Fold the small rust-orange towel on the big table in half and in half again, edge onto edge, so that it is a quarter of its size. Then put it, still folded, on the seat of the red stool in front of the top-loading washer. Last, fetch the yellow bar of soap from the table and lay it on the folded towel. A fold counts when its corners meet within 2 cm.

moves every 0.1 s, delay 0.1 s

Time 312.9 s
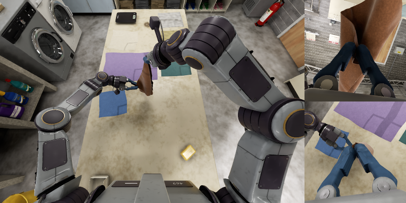C569 R494581326449571549570500571000e563555262 L478632324592539499501500600001e414587264 E500569

L495498498
L499499499500500501500
hold
hold
L500500500
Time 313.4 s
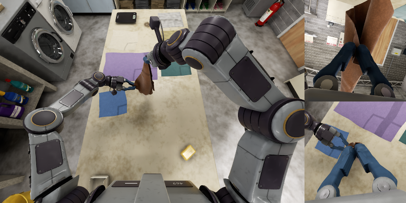C569 R494581326449571549570500571000e563555262 L476632323591541501499500600001e413586263 E500569

hold
hold
hold
hold
hold
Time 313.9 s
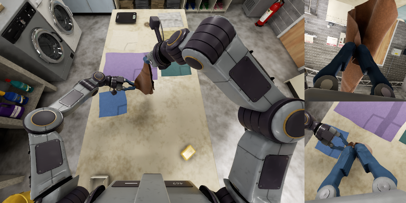C569 R494581326449571549570500571000e563555262 L476632323591541500499500600001e413586263 E500569

hold
hold
hold
hold
hold
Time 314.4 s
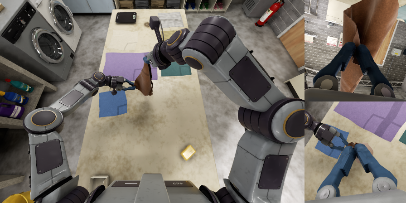C569 R494581326449571549570500571000e563555262 L476632323591541500499500600001e413586263 E500569

hold
hold
hold
hold
hold
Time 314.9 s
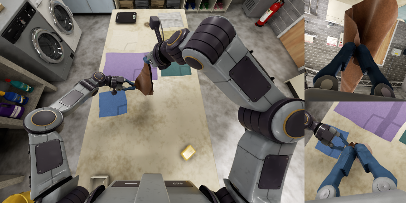C569 R494581326449571549570500571000e563555262 L476632323591541500499500600001e413586263 E500569

hold
hold
hold
hold
hold
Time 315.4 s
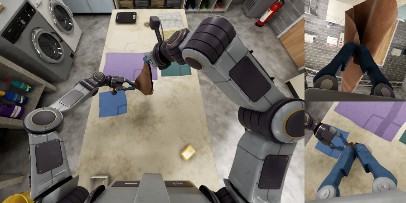C569 R494581326449571549570500571000e563555262 L476632323591541500499500600001e413586263 E500569

hold
hold
hold
hold
hold
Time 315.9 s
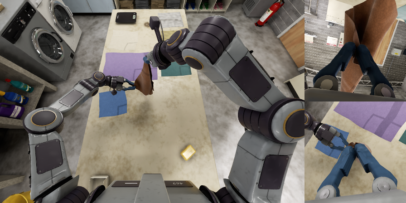C569 R494581326449571549570500571000e563555262 L476632323591541500499500600001e413586263 E500569

hold
hold
hold
hold
hold
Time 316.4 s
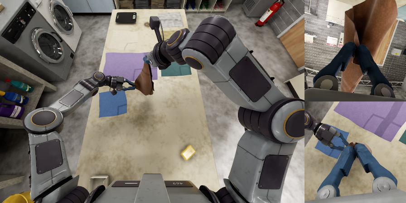C569 R494581326449571549570500571000e563555262 L476632323591541500499500600001e413586263 E500569

hold
hold
hold
hold
hold
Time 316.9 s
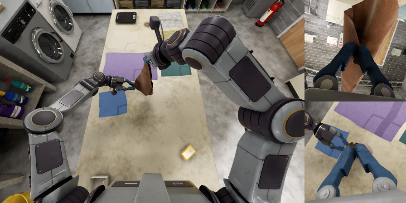C569 R494581326449571549570500571000e563555262 L476632323591541500499500600001e413586263 E500569

hold
hold
hold
hold
hold
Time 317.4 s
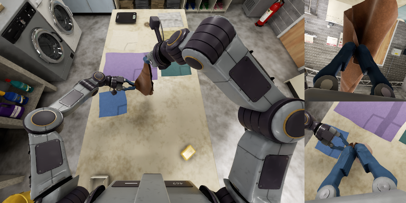C569 R494581326449571549570500571000e563555262 L476632323591541500499500600001e413586263 E500569

R507502495496502498500 L498494495500500505500
R514504489492503495500 L496487489500500510500
R522506483487504492500 L494479483500500516500
R527508480483504489500 L492476479500500520500
R530508477481505488500e490482489 L492474477500501523500
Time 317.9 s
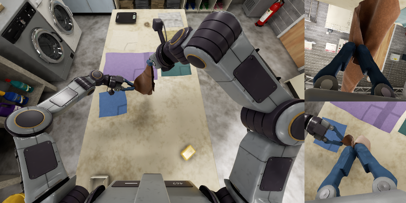C569 R500583322456579543573503569000e563553260 L474626319585553501499500600001e411573260 E500569

R531509475480506488500e489479487 L491473476500501524500
R531509474480506489500e492479485 L491473475499501524500e510446478
R531510474481507490500e495482486 L492473475499500524500e513450477
R527513472483508493500e505486488 L494477474499500523500
R524517471485510495500e516491490 L498480473500500521500
